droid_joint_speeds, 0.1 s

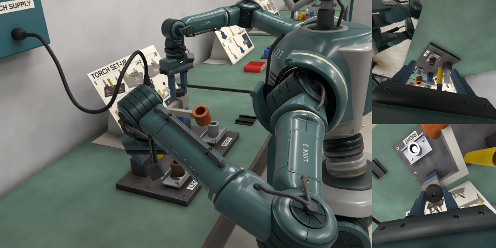R joints 105 29 -99 91 -77 88 -99, 484 -110 1042, 0 0 -100, 34 94 0, 40. L joints 134 108 -114 126 117 -89 -46, 303 337 1065, 18 -55 -82, 95 31 0, 89. Torso joints 409. Base. Camera -48 914 1460, 41 -81 -42, -91 -42 -7

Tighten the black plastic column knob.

[0.06, -0.02, -0.11, -0.02, 0.05, -0.07, 0.31, 0.68, -0.01, 0.01, -0.01, 0.00, -0.01, 0.01, -0.01, 0.19, 0.007, 0.000, 0.000, 0.00]
